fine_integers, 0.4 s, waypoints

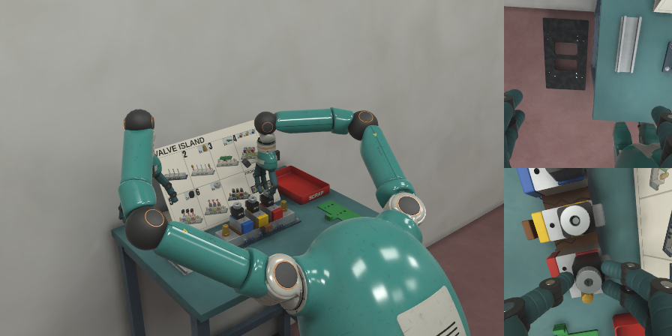R 530 -98 128, 0 0 -100, 99 -15 0, 27, tips 0 -23 145, 12 21 146, -12 22 147. L 470 346 261, 0 0 -100, 0 -100 0, 126, tips 0 75 145, 12 -74 147, -12 -74 147. Base. Camera -750 920 1007, 72 -54 -44, -61 -79 -3
52971,-9785,12772,-23845,-20409,-28,2707,0,-2268,14548,1152,2147,14634,-1152,2152,14663,47016,34636,26058,31415,-4,-25,12610,0,7513,14545,1151,-7405,14655,-1152,-7406,14654,0,0,0

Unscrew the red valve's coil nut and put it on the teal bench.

52915,-9794,12749,-30355,-7980,-30,2677,0,-2271,14555,1152,2135,14627,-1151,2145,14691,47008,34629,26075,31416,-8,-20,12610,0,7514,14544,1151,-7405,14655,-1152,-7406,14655,9,-2,-1
